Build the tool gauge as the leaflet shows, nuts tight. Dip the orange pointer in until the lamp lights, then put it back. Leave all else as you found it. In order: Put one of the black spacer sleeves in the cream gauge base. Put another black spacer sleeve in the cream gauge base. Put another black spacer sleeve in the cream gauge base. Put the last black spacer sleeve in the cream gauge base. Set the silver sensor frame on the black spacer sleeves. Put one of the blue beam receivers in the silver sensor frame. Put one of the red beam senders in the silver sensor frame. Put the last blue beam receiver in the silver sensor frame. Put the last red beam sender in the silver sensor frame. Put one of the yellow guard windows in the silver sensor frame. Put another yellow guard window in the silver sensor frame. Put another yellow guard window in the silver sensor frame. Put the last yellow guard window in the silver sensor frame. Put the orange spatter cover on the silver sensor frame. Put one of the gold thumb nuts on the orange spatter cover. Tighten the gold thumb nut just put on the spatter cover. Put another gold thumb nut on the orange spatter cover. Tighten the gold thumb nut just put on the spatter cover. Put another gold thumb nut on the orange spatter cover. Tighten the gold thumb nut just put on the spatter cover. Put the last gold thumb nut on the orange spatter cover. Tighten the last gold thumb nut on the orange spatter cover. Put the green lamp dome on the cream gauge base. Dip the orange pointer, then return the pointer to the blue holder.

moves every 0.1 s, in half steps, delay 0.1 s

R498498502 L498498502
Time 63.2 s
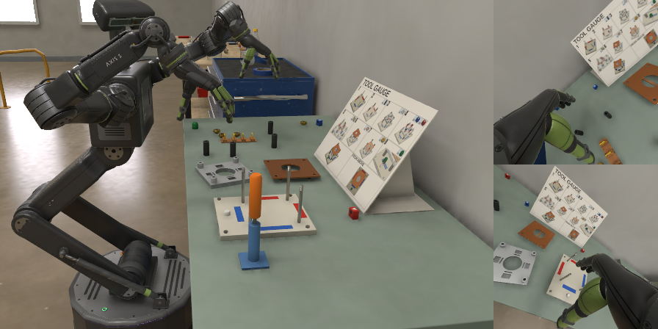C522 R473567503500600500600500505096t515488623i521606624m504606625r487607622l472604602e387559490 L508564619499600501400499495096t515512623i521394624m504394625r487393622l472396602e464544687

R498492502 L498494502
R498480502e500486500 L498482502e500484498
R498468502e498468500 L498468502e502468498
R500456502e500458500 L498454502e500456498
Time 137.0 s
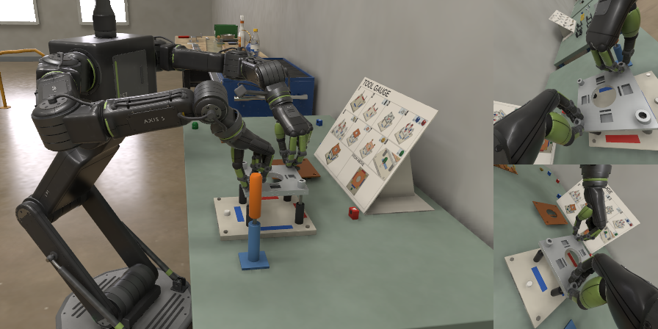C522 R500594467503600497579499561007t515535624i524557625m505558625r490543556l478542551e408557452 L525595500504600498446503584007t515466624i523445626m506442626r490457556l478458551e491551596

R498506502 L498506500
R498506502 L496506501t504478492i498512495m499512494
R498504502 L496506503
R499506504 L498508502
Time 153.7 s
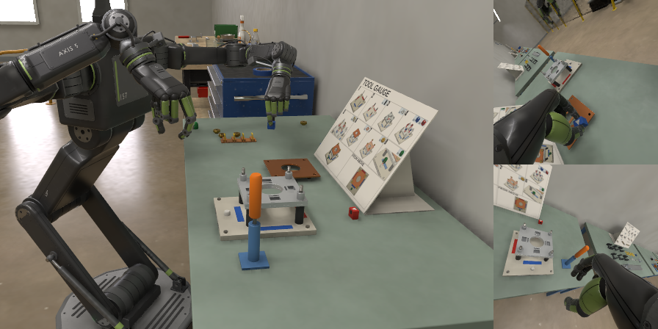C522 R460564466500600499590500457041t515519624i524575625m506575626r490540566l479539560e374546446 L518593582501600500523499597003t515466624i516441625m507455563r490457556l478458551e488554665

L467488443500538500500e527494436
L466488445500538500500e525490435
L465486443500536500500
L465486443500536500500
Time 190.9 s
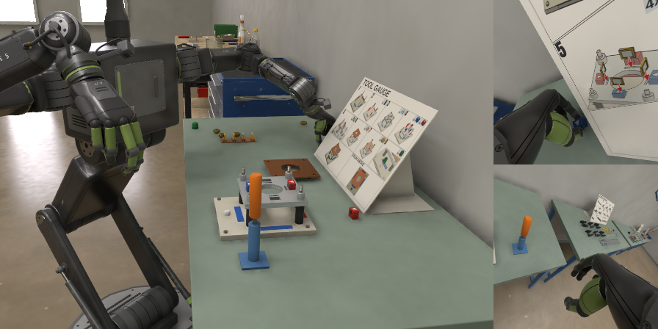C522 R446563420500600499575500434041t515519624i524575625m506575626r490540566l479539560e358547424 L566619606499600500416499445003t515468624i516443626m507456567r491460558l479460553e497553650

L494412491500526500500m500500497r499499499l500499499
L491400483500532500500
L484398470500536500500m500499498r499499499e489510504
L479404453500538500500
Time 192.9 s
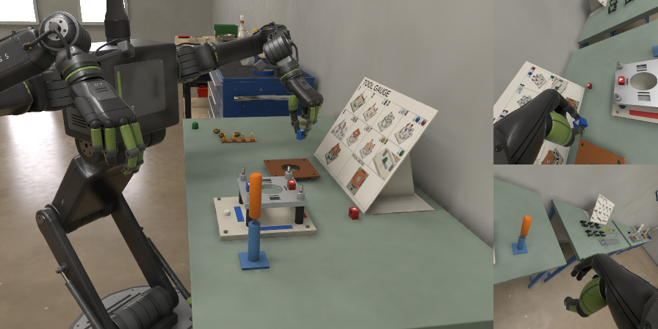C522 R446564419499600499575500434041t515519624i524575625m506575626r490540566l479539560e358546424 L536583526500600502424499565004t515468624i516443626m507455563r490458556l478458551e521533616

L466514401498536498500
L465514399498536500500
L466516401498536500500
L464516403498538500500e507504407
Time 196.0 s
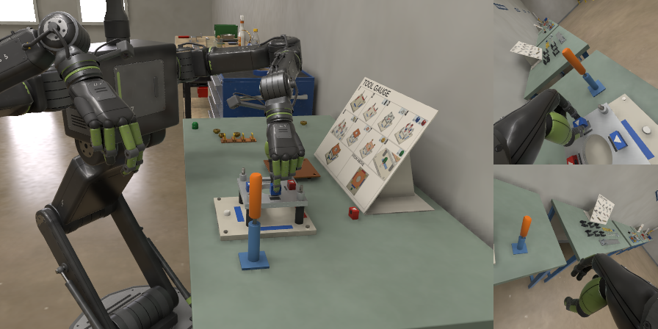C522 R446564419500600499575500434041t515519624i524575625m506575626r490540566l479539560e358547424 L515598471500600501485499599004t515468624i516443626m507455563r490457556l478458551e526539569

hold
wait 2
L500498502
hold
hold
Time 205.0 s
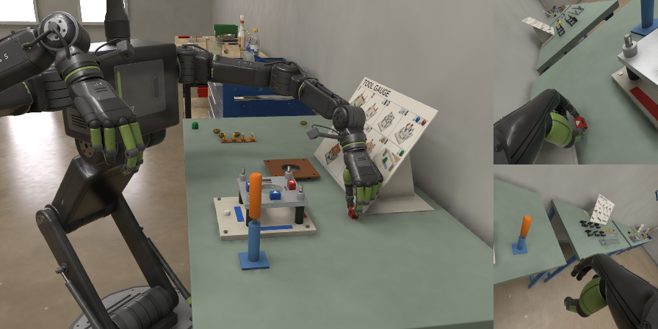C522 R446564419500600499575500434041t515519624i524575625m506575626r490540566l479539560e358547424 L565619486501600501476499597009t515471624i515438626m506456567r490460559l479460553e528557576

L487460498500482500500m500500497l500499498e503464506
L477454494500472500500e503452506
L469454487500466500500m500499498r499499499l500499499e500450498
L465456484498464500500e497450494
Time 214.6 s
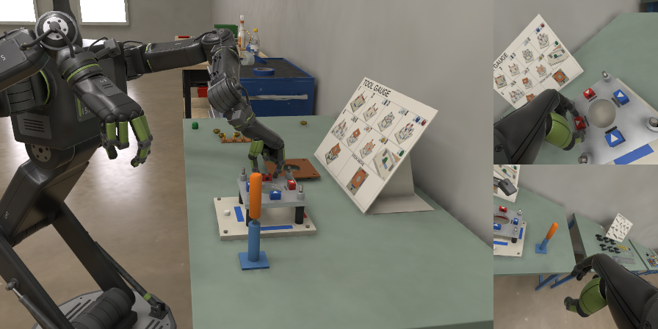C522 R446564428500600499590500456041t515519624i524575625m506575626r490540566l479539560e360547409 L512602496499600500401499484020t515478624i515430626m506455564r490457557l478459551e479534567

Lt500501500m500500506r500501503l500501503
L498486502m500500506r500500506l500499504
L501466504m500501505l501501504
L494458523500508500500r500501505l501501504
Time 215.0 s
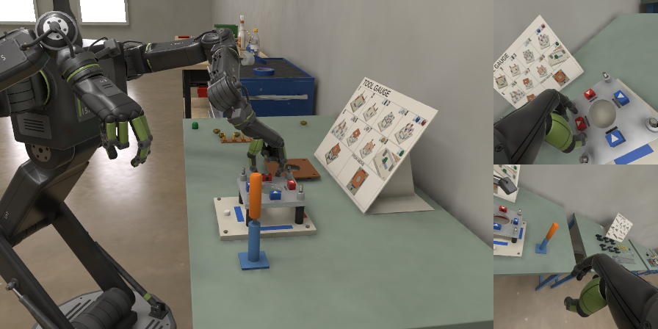C522 R446564428500600499590500456041t515519624i524575625m506575626r490540566l479539560e360547409 L512600496499600500401500484025t515481624i515425626m506456572r490460563l478460556e479534568

L484466556500520500500r500500502
L479480583500528500500m500500501
L475490598500532500500e505482619
L470498605500536502500e497488627
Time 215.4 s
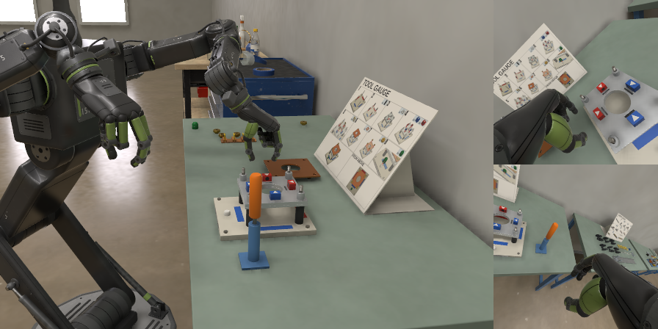C522 R445564428500600499590500456041t515519624i524575625m506575626r490540566l479539560e360547409 L509595509500600501400500500025t515481624i515425626m506456574r490460566l479461559e480529582

L468502605500536502500e487498630
L468502605500536500500e475508633
L468502603500536500500e463514631
L470502605500536502500
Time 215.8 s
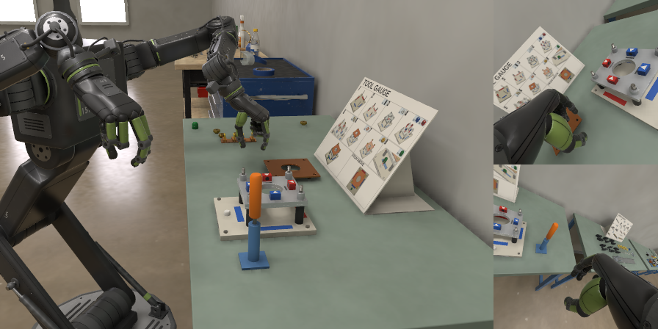C522 R446564428500600499590500456041t515519624i524575625m506575626r490540566l479539560e360546409 L502595532500600501404500527025t515481624i515425626m506456574r490460566l479461559e478528611

L471502607500534502500
L468502605500534502500
L468504605500536502500
L472506603500536500500
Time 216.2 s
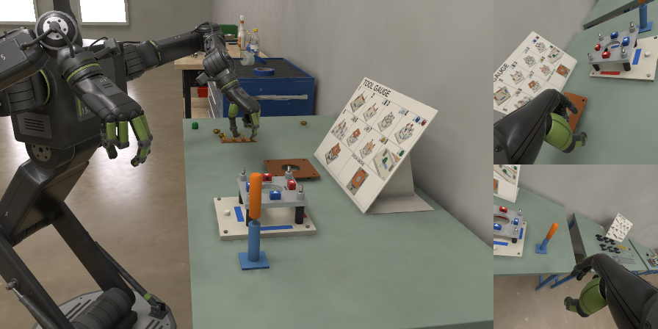C522 R446564428500600499590500456041t515519624i524575625m506575626r490540566l479539560e360547409 L496596555500600501415500552025t515481624i515425626m506456574r490460566l479461559e464535640

L473506598500536500500
L471506599502536500500
L468508601502536500500
L468508601500536502500
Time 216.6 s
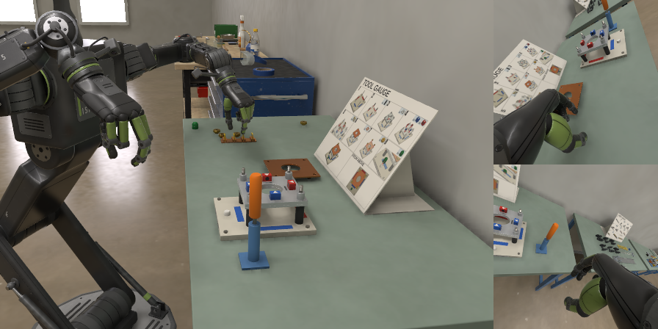C522 R446564428500600499590500456041t515519624i524575625m506575626r490540566l479539560e360547409 L490598577501600501432500573025t515481624i515425626m506456574r490460566l479461559e441548661

L472504603500536502500e405560526
L474504602502536500500e419556513
L476508600502538500500e434542506
L476510602502536502500e445532502
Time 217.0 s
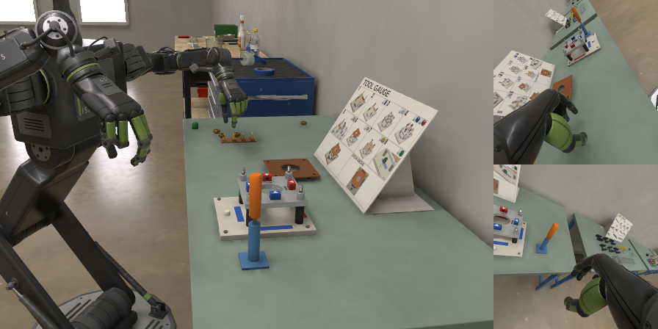C522 R445563428500600499590500456041t515519624i524575625m506575626r490540566l479539560e360547409 L484599600501600500453501589025t515481624i515425626m506456574r490460566l479461559e419561668

L476512604502536502500e457526500
L477514596502534502500e467516500
L480518579502528502500e480508500
L487522553502520502500e492504499
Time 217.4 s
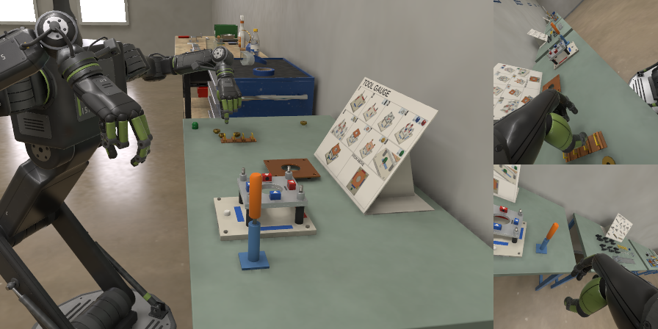C522 R445564428500600499590500456041t515519624i524575625m506575626r490540566l479539560e360547409 L479602619502600500475501597025t515481624i515425626m506456574r490460566l479461559e408568668

L494528525502512502500e498504498
L498522509
L500510502
hold
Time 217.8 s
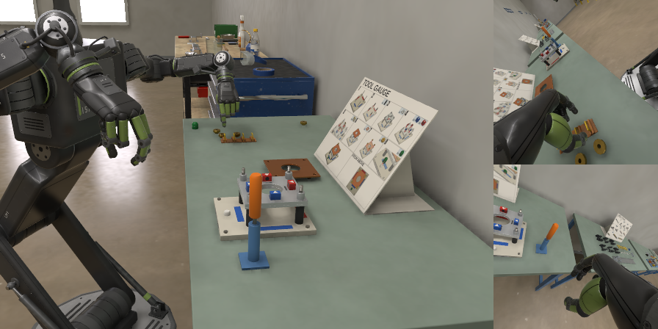C522 R445563428500600499590500456041t515519624i524575625m506575626r490540566l479539560e360546409 L477607626501600500485500599025t515481624i515425626m506456574r490460566l479461559e406569667

hold
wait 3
L499498496
hold
hold
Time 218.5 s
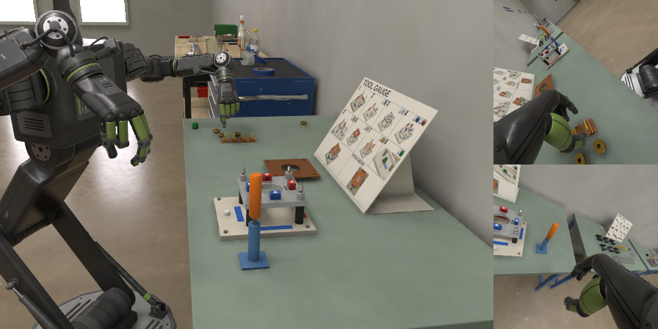C522 R445563428500600499590500456041t515519624i524575625m506575626r490540566l479539560e360546409 L478607626501600500485500599025t515481624i515425626m506456574r490460566l479461559e407569668

hold
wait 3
L506514499
L510530498
L506540499
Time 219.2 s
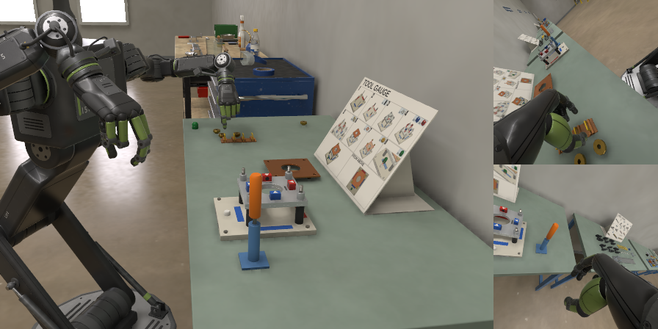C522 R445563428500600499590500456041t515519624i524575625m506575626r490540566l479539560e360546409 L478610626501600500485500599025t515481624i515425626m506456574r490460566l479461559e407569668

L504540499
L502532500
L500522500
L500510498
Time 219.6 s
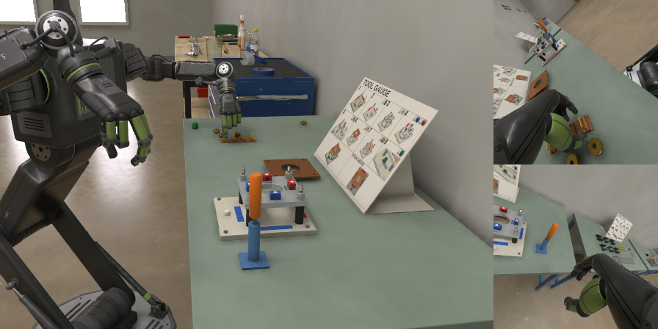C522 R445563428500600499590500456041t515519624i524575625m506575626r490540566l479539560e360546409 L479618626501600500485500599025t515481624i515425626m506456574r490460566l479461559e407568668

L500502498
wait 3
L500498500
hold
hold
L498498500
Le498508498
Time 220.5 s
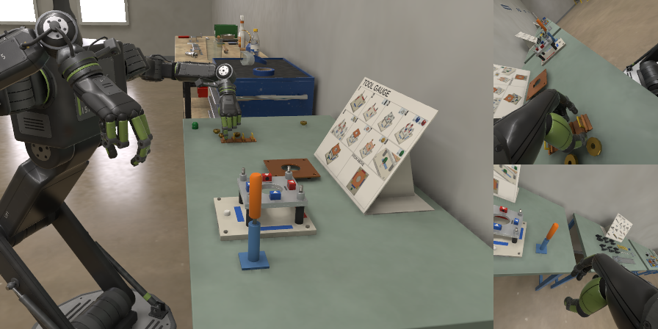C522 R445563428500600499590500456041t515519624i524575625m506575626r490540566l479539560e360546409 L479619626501600500485500599025t515481624i515425626m506456574r490460566l479461559e407568668

L498500500502500502500
hold
L500498498500500500500
hold
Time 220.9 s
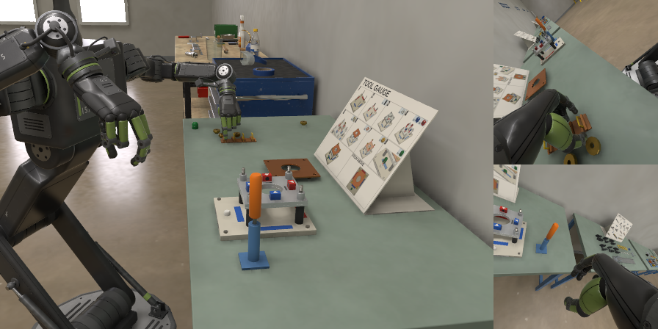C522 R445563428500600499590500456041t515519624i524575625m506575626r490540566l479539560e360546409 L479619626500600501485499599025t515481624i515425626m506456574r490460566l479461559e407569668

hold
hold
hold
hold
L498498498
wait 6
Lt500495500i500506499
hold
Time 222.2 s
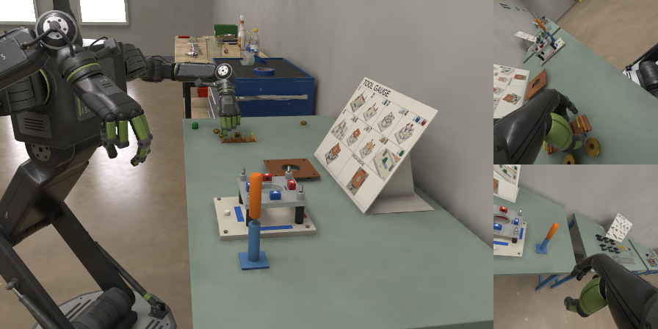C522 R445563428500600499590500456041t515519624i524575625m506575626r490540566l479539560e360546409 L479619626500600501485499599025t515481624i515425626m506456574r490460566l479461559e407569668

hold
Lt500496500i500504500
hold
Lt500497500
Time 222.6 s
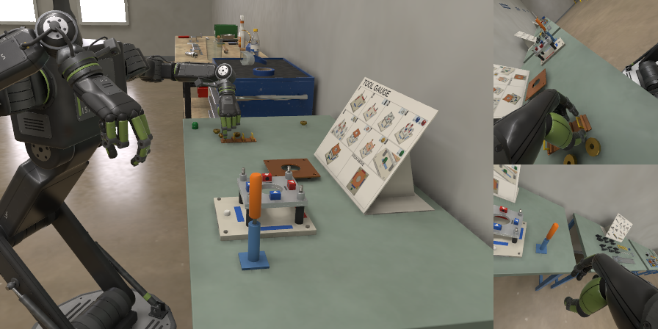C522 R445563428500600499590500456041t515519624i524575625m506575626r490540566l479539560e360546409 L479619626500600501485499599016t515475624i516432625m506456574r490460566l479461559e407569668

Lt500496500i500504500
Lt500496500
Lt500496500i500504500
Lt500501500i499500500
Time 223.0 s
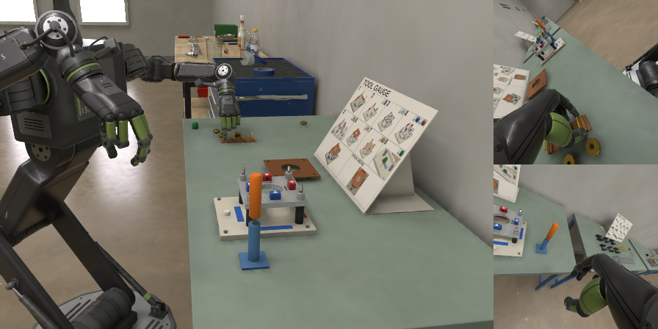C522 R445563428500600499590500456041t515519624i524575625m506575626r490540566l479539560e360546409 L479619626500600501485499599011t515472624i516435625m506456574r490460566l479461559e407569668

Lt500498499i500503499m500500499r500500499l500500499
Lm500500497r500500497l500500498
Lt500496499
Lm500500497r500500497l500499498
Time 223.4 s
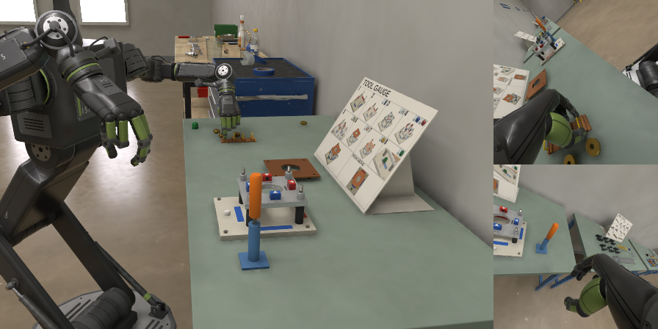C522 R445563428500600499590500456041t515519624i524575625m506575626r490540566l479539560e360546409 L479619626500600501485499599010t515472624i515436625m506456573r490460565l479461558e407569668

Lm500500498r500499498
Li500503500m500500498
Ll501500499
L500486498
L499466494
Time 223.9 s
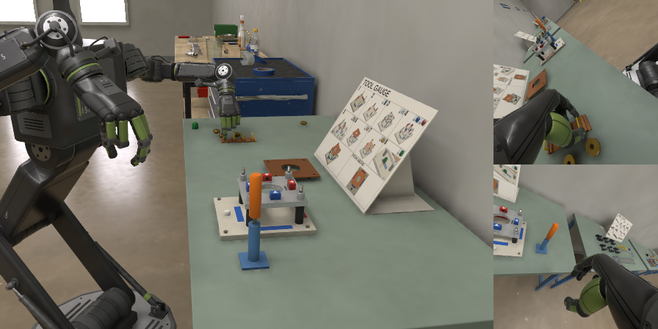C522 R445563428500600499590500456041t515519624i524575625m506575626r490540566l479539560e360546409 L479619626500600501485499599010t515471624i515436625m507456570r490459562l478460556e407569668

L503456473
L511456439
L517462416
L517468403e557476498
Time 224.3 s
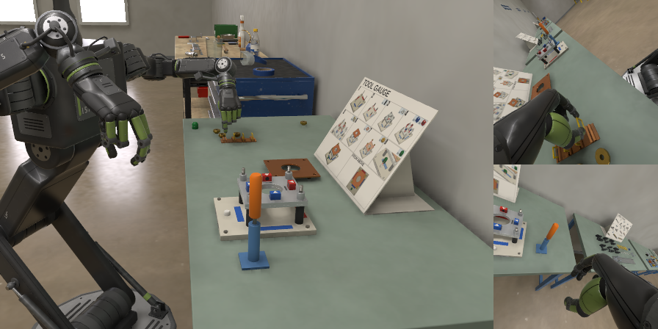C522 R445563428500600499590500456041t515519624i524575625m506575626r490540566l479539560e360546409 L480611619501600501485499599010t515471624i515436626m507456569r490459562l479460556e410566668

L518472399498500500500e564472494
L520474397
L517476395
L517478395
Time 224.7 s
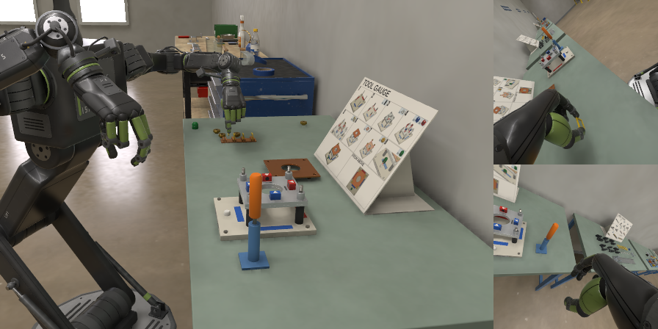C522 R446563428500600499590500456041t515519624i524575625m506575626r490540566l479539560e360546409 L484604597500600501485499599010t515471624i515436626m507456569r490459562l479460556e425559667

L518480397
L518484397
L518484397
L518482399
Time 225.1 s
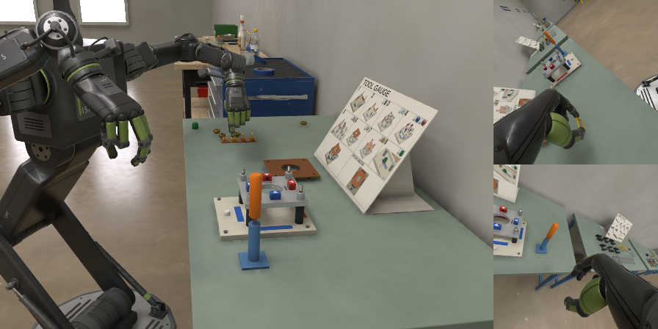C522 R446564428500600499590500456041t515519624i524575625m506575626r490540566l479539560e360546409 L487601577500600501485499599010t515471624i515436626m507456569r490459562l479460556e444546659

L520480399
L520480397
L519480395
L518480397
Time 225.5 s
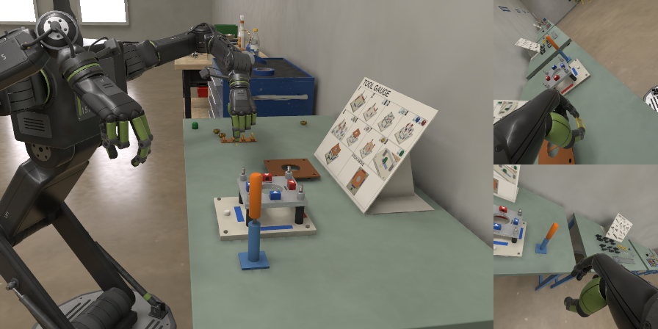C522 R446564428500600499590500456041t515519624i524575625m506575626r490540566l479539560e360546409 L491597552500600501485499599010t515471624i515436626m507456569r490459562l479460556e461535644

L518478399
L518478399e544470407
L520480397e539474401
L520480397e533482401
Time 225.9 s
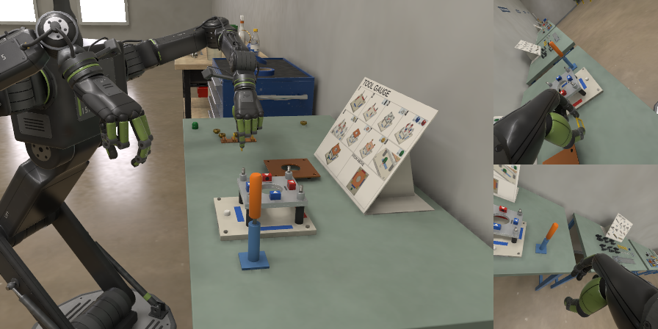C522 R446564428500600499590500456041t515519624i524575625m506575626r490540566l479539560e360546409 L495593529500600501485499599010t515471624i515436626m507456569r490459562l479460556e473528623

L520482397e527490402
L520486401e521498403
L521490403e516504399
L519496405e511512402
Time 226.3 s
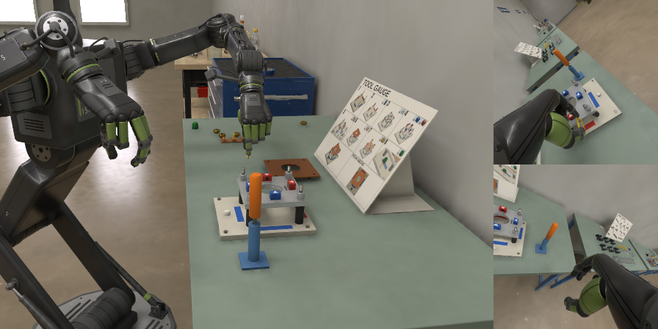C522 R446564428500600499590500456041t515519624i524575625m506575626r490540566l479539560e360547409 L500589506500600501485499599010t515471624i515436626m507456569r490459562l479460556e479526601

L517502414e506518409
L515510428e502524422
L511516449e500522443
L504522477
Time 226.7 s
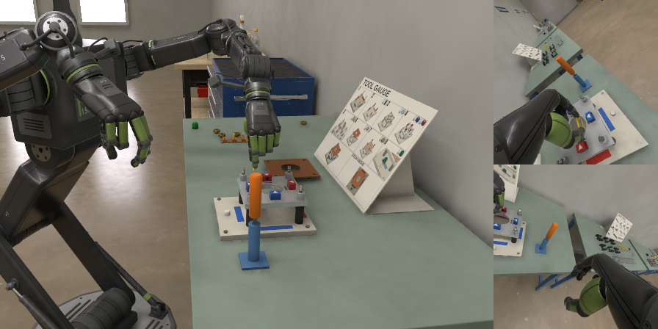C522 R446564428500600499590500456041t515519624i524575625m506575626r490540566l479539560e360546409 L503590488500600501485499599010t515471624i515436626m507456569r490459562l479460556e480529581

L501520496
hold
hold
L498498502500500498500
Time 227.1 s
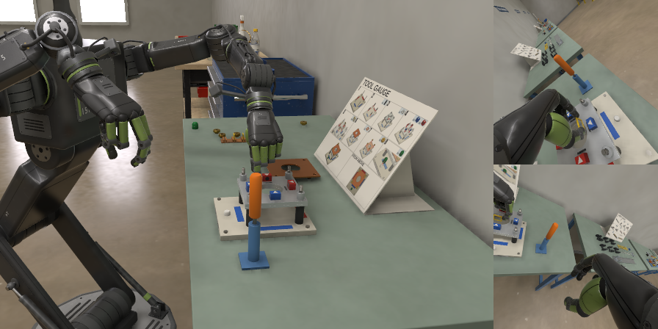C522 R446564428500600499590500456041t515519624i524575625m506575626r490540566l479539560e360546409 L504594482500600501485499599010t515471624i515436626m507456569r490459562l479460556e481532577

hold
hold
hold
hold
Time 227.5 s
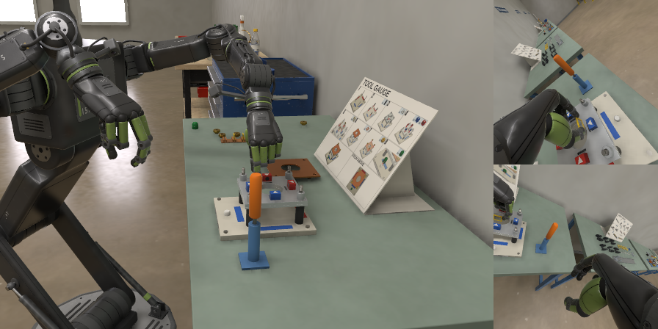C522 R446564428500600499590500456041t515519624i524575625m506575626r490540566l479539560e360546409 L504594482501600501485500599010t515471624i515436626m507456569r490459562l479460556e481532577

L499498506
hold
L499496504
hold
hold
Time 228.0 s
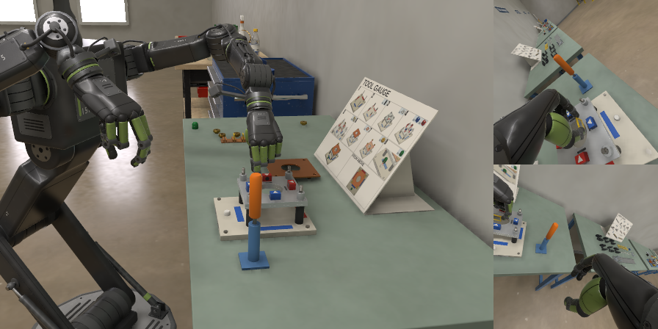C522 R446564428500600499590500456041t515519624i524575625m506575626r490540566l479539560e360546409 L504594483501600501485500599010t515471624i515436626m507456569r490459562l479460556e481532578

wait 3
L496500503
L496504501
L498506500
L498508500
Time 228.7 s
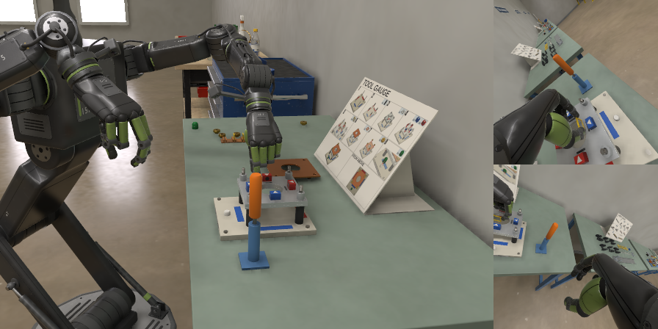C522 R446564428500600499590500456041t515519624i524575625m506575626r490540566l479539560e360546409 L504595483501600501485500599010t515471624i515436626m507456569r490459562l479460556e481532578

L498518502
L498526502
L498518502
L498504502500498500500
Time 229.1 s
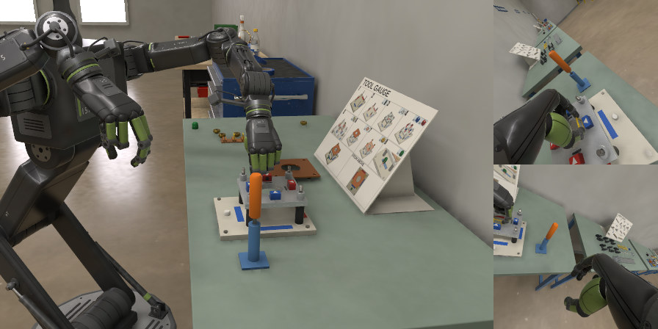C522 R446564428500600499590500456041t515519624i524575625m506575626r490540566l479539560e360546409 L504600482501600501485500599010t515471624i515436626m507456569r490459562l479460556e481534577

hold
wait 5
L499498504
L499500504
L499502504
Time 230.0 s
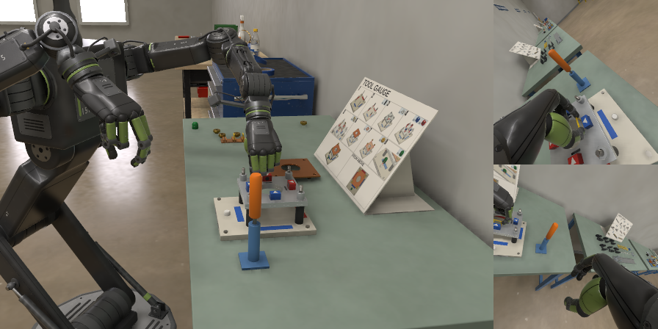C522 R446564428500600499590500456041t515519624i524575625m506575626r490540566l479539560e360546409 L504600482501600501484499599010t515471624i515436626m507456569r490459562l479460556e481534577

L499506504
L499506504
L498506502
L498506502
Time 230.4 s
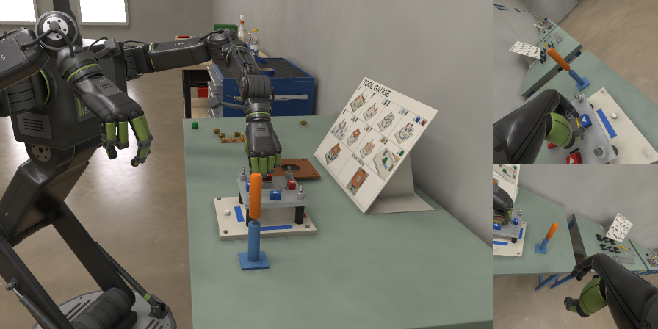C522 R446564428500600499590500456041t515519624i524575625m506575626r490540566l479539560e360546409 L504601483501600501484500599010t515471624i515436626m507456569r490459562l479460556e481535577

L498504502
hold
hold
hold
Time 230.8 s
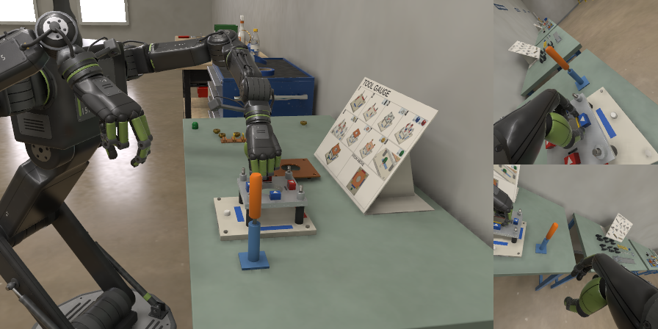C522 R446564428500600499590500456041t515519624i524575625m506575626r490540566l479539560e360546409 L504602483501600501484500599010t515471624i515436626m507456569r490459562l479460556e481536577

L498498502
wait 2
Lt500499500i500502499
Lt500499500i500499500
Lt500502500i500498500
